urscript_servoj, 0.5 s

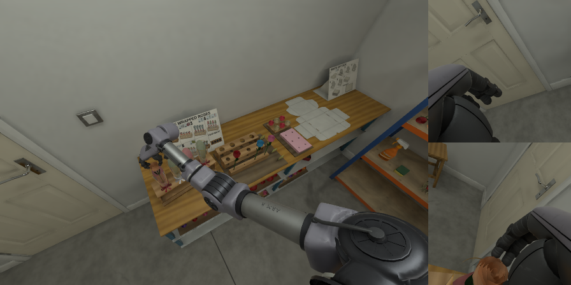R joints 49 -2 51 28 -76 -52, 691 -159 340, 1 2 -100, 61 79 2, 37, tips 14 20 124, 23 73 126, 5 71 125, -12 42 59, -27 39 54. L joints 0 22 116 18 -78 10, 476 359 333, 0 0 -100, -100 0 0, 96, tips 15 12 123, 26 -105 124, 5 -106 125, -16 -106 122, -40 -102 103. Torso joints 677. Base. Head -48 52. Camera 210 -56 1024, 41 -46 -79, -74 -67 0
servoj([0.8591, -0.0419, 0.8905, 0.4885, -1.3236, -0.9010]) # right
rq_move(156) # right
set_thumb([0.014, 0.020, 0.124]) # right
set_index([0.023, 0.073, 0.126]) # right
set_middle([0.005, 0.071, 0.125]) # right
set_ring([-0.012, 0.042, 0.059]) # right
set_little([-0.027, 0.039, 0.054]) # right
servoj([0.0072, 0.3840, 2.0195, 0.3130, -1.3550, 0.1673]) # left
rq_move(0) # left
set_thumb([0.015, 0.012, 0.123]) # left
set_index([0.026, -0.105, 0.124]) # left
set_middle([0.005, -0.106, 0.125]) # left
set_ring([-0.016, -0.106, 0.122]) # left
set_little([-0.040, -0.102, 0.103]) # left
set_torso([0.677])
set_base([0.000, 0.000, 0.0000])
set_head([-0.8392, 0.9084])

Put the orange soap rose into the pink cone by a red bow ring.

servoj([0.8612, -0.0412, 0.8509, 0.4940, -1.2909, -0.9198]) # right
rq_move(195) # right
set_thumb([0.016, 0.026, 0.123]) # right
set_index([0.023, 0.068, 0.124]) # right
set_middle([0.005, 0.069, 0.125]) # right
set_ring([-0.011, 0.041, 0.060]) # right
